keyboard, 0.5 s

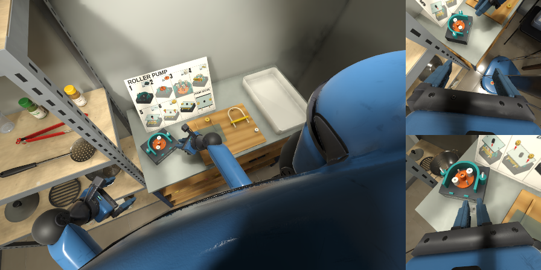R -109 808 380, -65 70 29, 40 0 92, 18. L -282 657 129, 26 82 51, 75 15 -64, 94. Camera 912, 0 88 47, 100 0 0

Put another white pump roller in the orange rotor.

R> a95 r14 w20 q19 x18
